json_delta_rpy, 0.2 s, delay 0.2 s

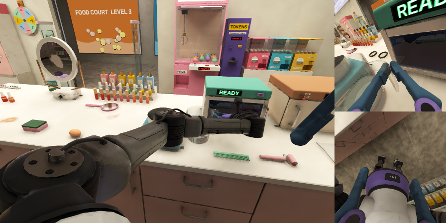R 303 56 369, 0 0 -100, 0 -100 0, 100. L 666 506 103, 18 95 -26, 98 -20 -6, 1. Camera 92 76 474, 50 73 -46, 82 -57 0

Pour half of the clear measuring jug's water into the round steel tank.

{"left": {"position": {"x": 0.3, "y": -2.2, "z": 23.1}, "rotation": {"roll": 0.3, "pitch": 0.9, "yaw": 0.1}, "grip": 0.00}}
